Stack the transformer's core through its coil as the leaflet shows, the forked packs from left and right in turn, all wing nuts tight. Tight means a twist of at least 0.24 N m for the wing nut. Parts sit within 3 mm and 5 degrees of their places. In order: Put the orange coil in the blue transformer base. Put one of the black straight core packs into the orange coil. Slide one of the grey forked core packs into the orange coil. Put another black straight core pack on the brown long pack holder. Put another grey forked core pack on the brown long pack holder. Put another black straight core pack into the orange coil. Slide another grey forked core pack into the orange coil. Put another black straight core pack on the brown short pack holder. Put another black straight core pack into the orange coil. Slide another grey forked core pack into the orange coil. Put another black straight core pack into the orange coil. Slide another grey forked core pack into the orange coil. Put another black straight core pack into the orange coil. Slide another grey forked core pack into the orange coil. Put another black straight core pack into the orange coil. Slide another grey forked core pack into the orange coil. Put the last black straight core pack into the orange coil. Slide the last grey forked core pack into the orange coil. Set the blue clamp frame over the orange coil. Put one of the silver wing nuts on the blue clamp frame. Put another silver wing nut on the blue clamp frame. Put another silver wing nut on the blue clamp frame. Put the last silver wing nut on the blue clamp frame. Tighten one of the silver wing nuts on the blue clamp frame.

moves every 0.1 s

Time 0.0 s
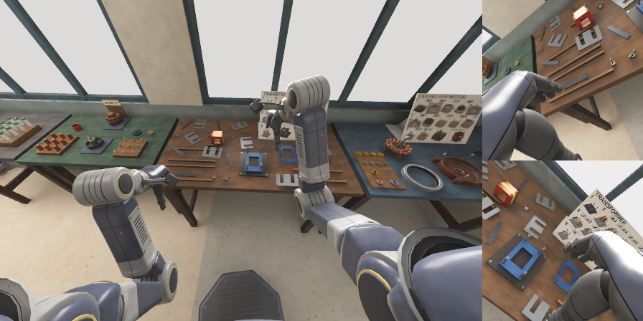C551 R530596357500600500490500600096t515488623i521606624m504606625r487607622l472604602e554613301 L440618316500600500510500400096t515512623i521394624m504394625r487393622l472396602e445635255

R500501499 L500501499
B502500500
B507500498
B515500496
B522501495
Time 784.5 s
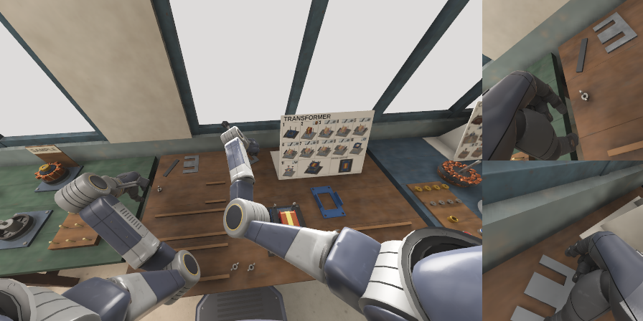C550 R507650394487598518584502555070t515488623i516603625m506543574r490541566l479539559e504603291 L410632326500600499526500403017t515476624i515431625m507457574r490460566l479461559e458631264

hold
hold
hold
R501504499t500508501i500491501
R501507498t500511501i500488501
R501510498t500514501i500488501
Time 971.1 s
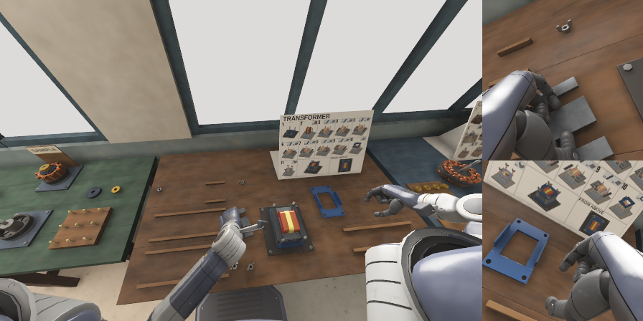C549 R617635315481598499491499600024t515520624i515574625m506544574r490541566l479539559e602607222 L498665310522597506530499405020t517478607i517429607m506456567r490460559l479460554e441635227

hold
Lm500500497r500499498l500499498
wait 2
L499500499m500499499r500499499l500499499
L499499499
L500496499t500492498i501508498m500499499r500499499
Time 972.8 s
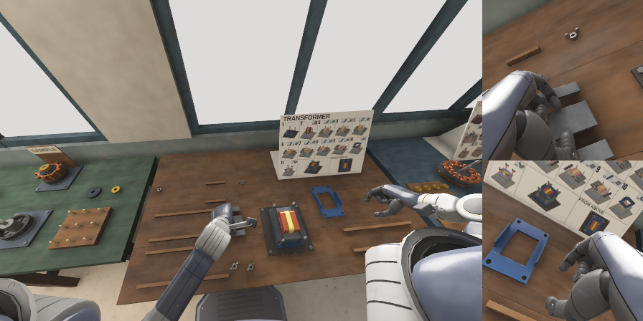C550 R617635315481598499491499600024t515520624i515574625m506544574r490541566l479539559e602607222 L491659311523597503520498402020t517478607i517430608m506455563r490458556l478458551e442634222

L479501503500507500500
L481501502500506500500
L484502501501505500500
L489504500501504500500
L493504500
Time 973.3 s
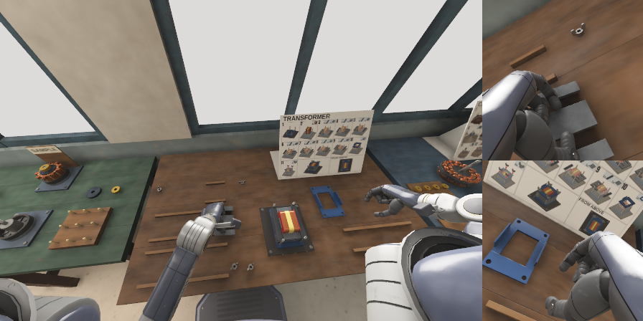C550 R617635315481598499491499600024t515520624i515574625m506544574r490541566l479539559e603607222 L483660312523597501510499401020t517478607i517430608m506455563r490458556l478458551e444632216

L496505499500501500500
L498505499
L499504499
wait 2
L499500500500500500500
hold
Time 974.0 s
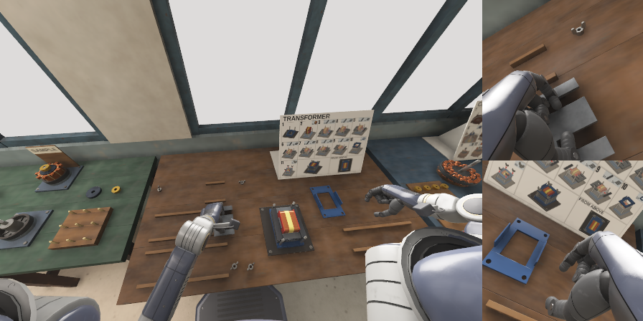C549 R617635316481598499491499600024t515520624i515574625m506544574r490541566l479539559e602607222 L482661313523597501510499400020t518478607i517430608m506455563r490458556l478458551e444632215

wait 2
L500501499i501509496
Lt500496499i500504499
Lt500501500i500499500
Lt500502500i500498500
Lt500503500i500497500
Lt500502500m500501503r500501502l500501501
Lm500501506r500503503l501503503
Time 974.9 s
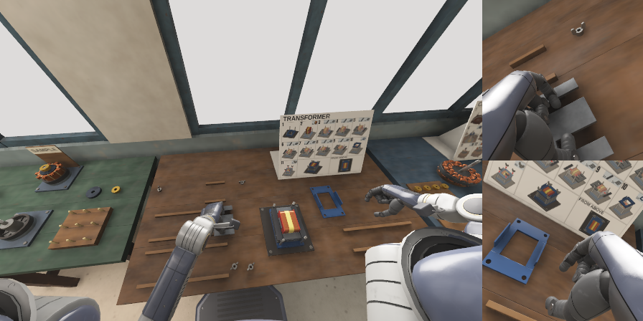C549 R617635315481598499491499600024t515520624i515574625m506544574r490541566l479539559e603607222 L482661312523597501510499400024t517480607i517427608m506455563r490458556l478458551e444632215

Lt500499499r500502506l500501504
Lm500500506l500501503
Lt499499499m500500505r500500503l500499504
Lm500501505r500500502l501501504
L499501499i500500499r500500502l501501504
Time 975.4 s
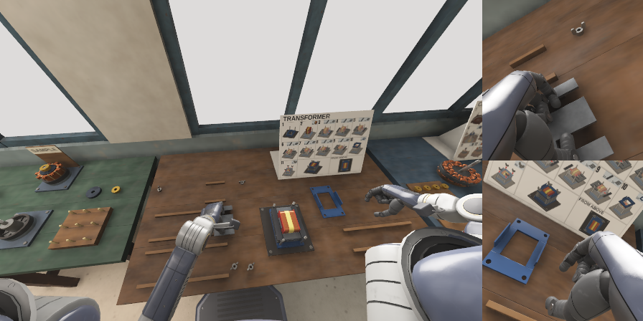C549 R617635315481598499491499600024t515520624i515574625m506544574r490541566l479539559e603607222 L482661312523597501510499400023t517479606i517427608m506456573r490460562l478460557e444632215

L499498499r500500502
L499494499499500500500r500500502
L499488499499499501500r500500502
L498483499500499503500
L498484499501499503500
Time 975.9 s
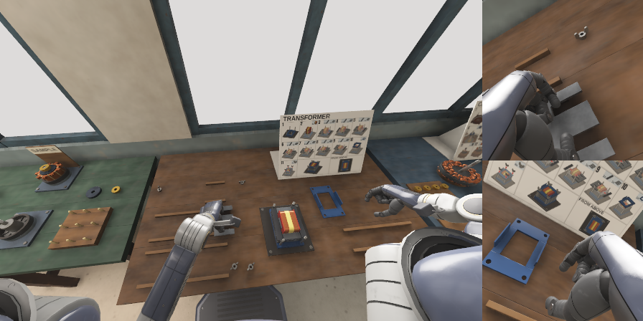C549 R617635315481598499491499600024t515520624i515574625m506544574r490541566l479539559e603607222 L482655312521598501511499401022t516479606i517427607m506457574r490460566l479461559e443633218

L498489498501499502500
L498495499
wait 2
L499501499
hold
Lt500500501i499500501
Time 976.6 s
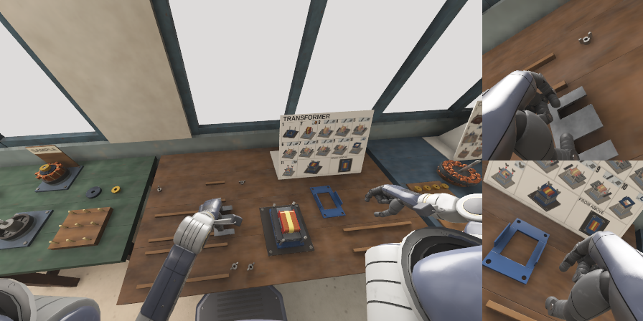C550 R617635315481598499491499600024t515520624i515574625m506544574r490541566l479539559e603607222 L481652312519598502512500401022t516479606i517427607m506457574r490460566l479461559e443633219

Lt501503506i499495508
Lt501512515i498484516
Lt502524516i499474515
Lt499527510i500475507
Lt498521503
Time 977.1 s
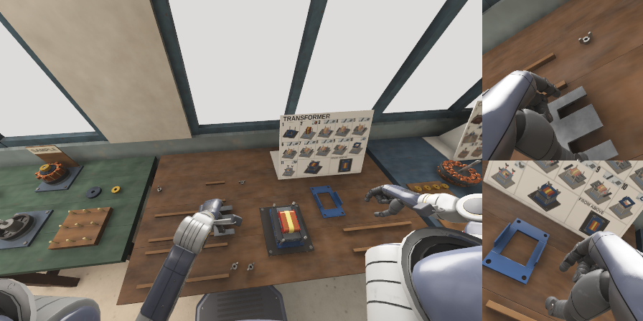C549 R617635315481598499491499600024t515520624i515574625m506544574r490541566l479539559e603607222 L481652312519598502512500401063t517505624i515397624m506457574r490460566l479461559e443633219

hold
hold
Lt499501500
Lt499491501i500505501
L499502500t500484501i500511501
L499504500501500500500t500486501i500513501
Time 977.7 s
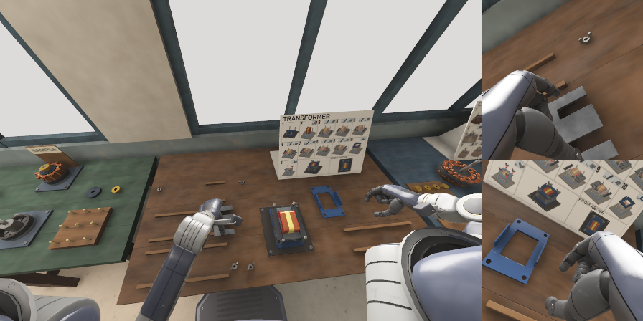C549 R617635315481598499491499600024t515520624i515574625m506544574r490541566l479539559e603607222 L481652312519598502512500401061t515505624i515401625m506457574r490460566l479461559e443633219

L499506500i500513500
L499507499501500500500i500513500
L499505499t500498498i500513500
L500503500501499500500t500491499i500513500
L500502500t500489500i500505500
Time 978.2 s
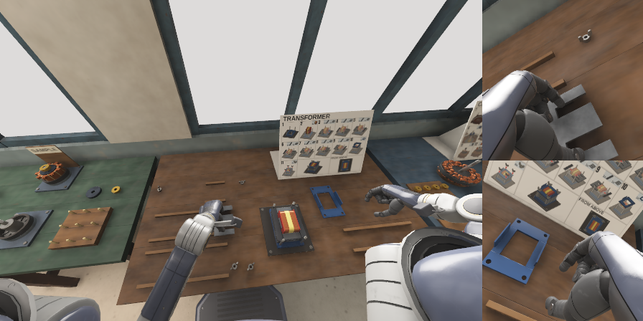C549 R617635315481598499491499600024t515520624i515574625m506544574r490541566l479539559e603607222 L481655312519598504512501401039t515493624i515422625m506457574r490460566l479461559e443633218

Lt500489500i500504500
Lt500499500i500502500
Lt500497499i500508499m500500499r500499499l500500499
Lt500497500i500501500m500499500r500499500l500499500
Lr500500501l500500501
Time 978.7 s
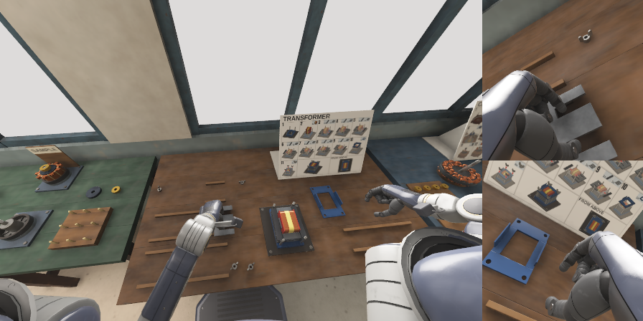C549 R617635315481598499491499600024t515520624i515574625m506544574r490541566l479539559e603607222 L482655312519598504513502401026t515484624i515429625m506457573r490459565l479461559e443633217

Li500501500m500500501r500500501l500500501
Lt500492499i500509499m500500498r500500498l500500498
Lt500497500i500502500m500500501r499500500l500500499
Lt499500500i500496500m500500501
Lt500503501r500500501l500500501
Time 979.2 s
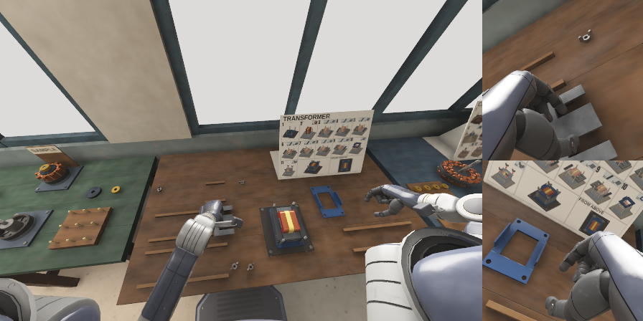C549 R617635315481598499491499600024t515520624i515574625m506544574r490541566l479539559e603607222 L482655312519598504513501401020t515478624i515430625m506457574r490460566l479461559e443633217

Lt500502500
hold
L499502499
L499504499501501501500
L498505499
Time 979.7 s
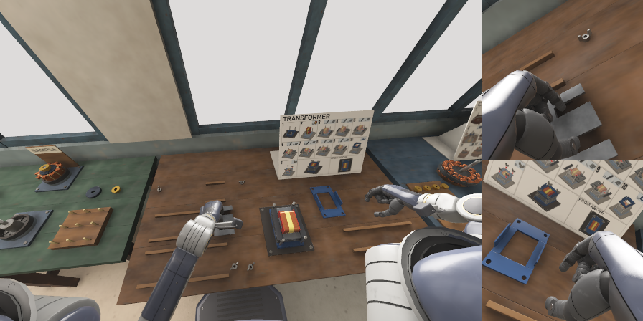C549 R617635315481598499491499600024t515520624i515574625m506544574r490541566l479539559e603607222 L481656312518598504512502401024t515480624i515426625m506457574r490460566l479461559e443632217

L498505499
L499505499
L499505499
L499505499
L499505500
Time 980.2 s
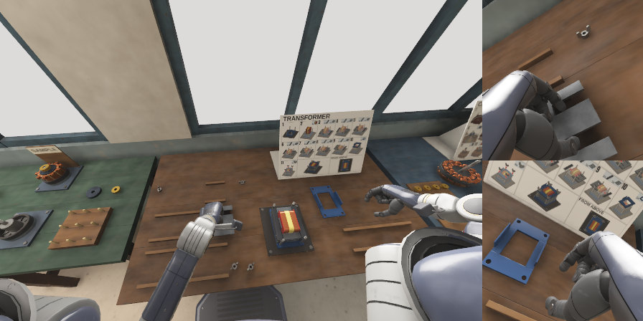C549 R617635315481598499491499600024t515520624i515574625m506544574r490541566l479539559e603607222 L481658312518598504512502401024t515480624i515426625m506457574r490460566l479461559e443632215

L499505500
L499504499
L500503499
hold
hold
L499501499
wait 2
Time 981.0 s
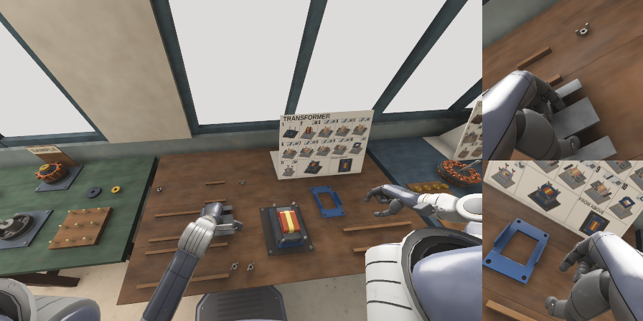C549 R617635315481598499491499600024t515520624i515574625m506544574r490541566l479539559e603607222 L481659312518598504512502401024t515480624i515426625m506457574r490460566l479461559e443632215

Lt500495500i500503500
hold
Lt500495500i500503500
Lt500495499i500504499
Lt501484496i501515497m500500497r500500498l500500498
Lt502473491i503526492r500500497l501500497
Lt503470490i504529491m500500497
Lt503470490i505529490m500500497r500500497l501499497
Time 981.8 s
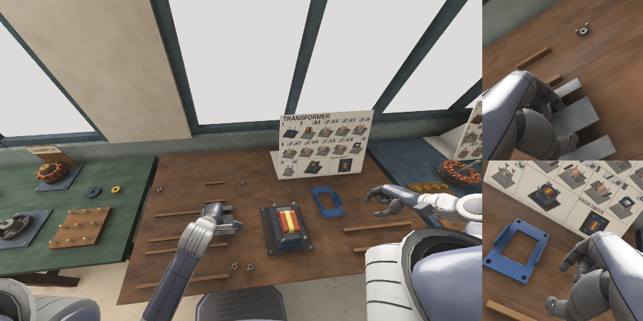C549 R617635315481598499491499600024t515520624i515574625m506544574r490541566l479539559e602607222 L481659312518598504512502401018t515476624i515429625m506457571r490460563l479461557e443632215

Lm500500497r500500497
Li503529490m500500497l500500498
Lm500500497r500500497l500500498
L499499499
L500497499t505470490m500500497r500499497l500499498
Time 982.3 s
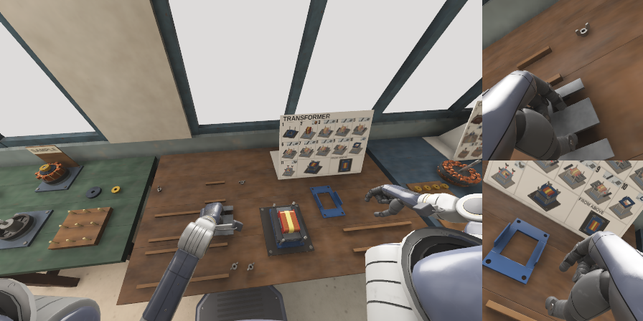C550 R617635315481598499491499600024t515520624i515574625m506544574r490541566l479539559e602607222 L481659312518598504512502401018t514476624i517429625m506456567r490460559l479460553e443632215

L500497499
Lm500500497l500499498
L499499499m500499498r500499498
hold
hold
Lm500499499r499498499l500499500
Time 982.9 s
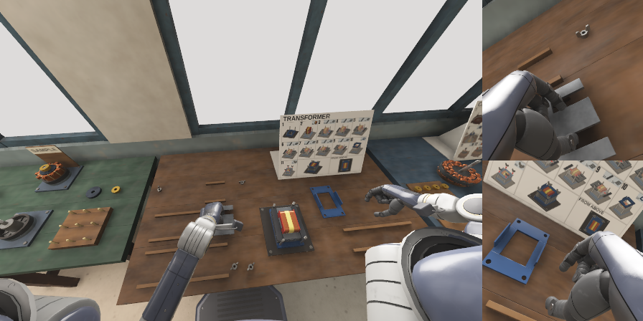C550 R617635315481598499491499600024t515520624i515574625m506544574r490541566l479539559e603607222 L481658312518598504512502401018t515476624i516429625m506455563r490457556l478458551e443632215

hold
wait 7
Lt505470489
hold
L499499500
hold
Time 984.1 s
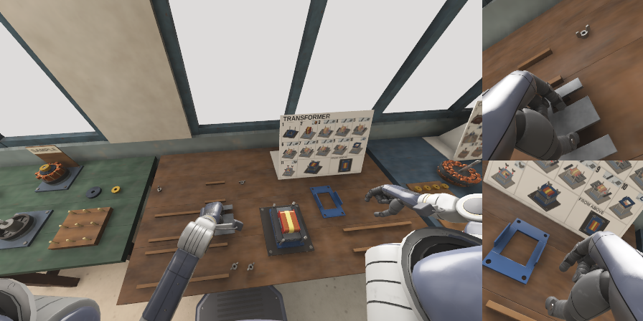C550 R617635315481598499491499600024t515520624i515574625m506544574r490541566l479539559e603607222 L481658312518598504512502401018t517475624i516429625m506455562r490457556l478458551e443632215

L500498499
L502497498
L504496497
L506496497
L507497497500499500500
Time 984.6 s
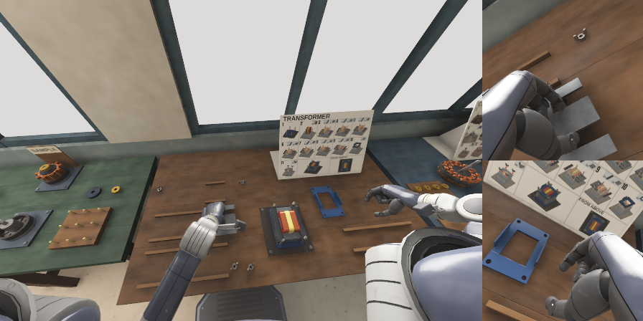C550 R617635315481598499491499600024t515520624i515574625m506544574r490541566l479539559e603607222 L484656311518598504512502401018t517475624i516429625m506455562r490457556l478458551e443632217

L508497496
L510498496
L510498496500499499500
L511498495
L509499495
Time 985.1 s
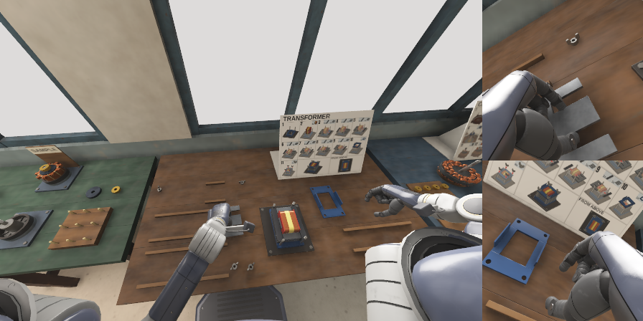C550 R617635315481598499491499600024t515520624i515574625m506544574r490541566l479539559e603607222 L490655309518598505514502401018t517475624i516429625m506455562r490457556l478458551e442633219

L508499495
L505499497
L504500497
L502500498
hold
